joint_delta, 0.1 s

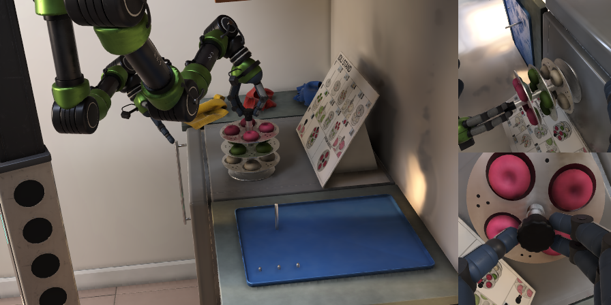R joints -44 33 76 -42 -107 -98, 539 121 1044, 0 0 -100, -62 78 0, 26, tips 0 -22 146, 12 21 147, -12 21 147. L joints 52 -9 107 34 -106 -136, 345 299 986, 18 -92 -35, 30 39 -87, 126, tips 0 75 145, 12 -74 147, -12 -74 147. Torso joints 747. Base. Camera -230 -1378 1704, 38 82 -42, 89 -45 -7

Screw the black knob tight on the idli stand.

R500501498501500500502t500498500i500502500m500502500 L500500499500500500500 B500500500
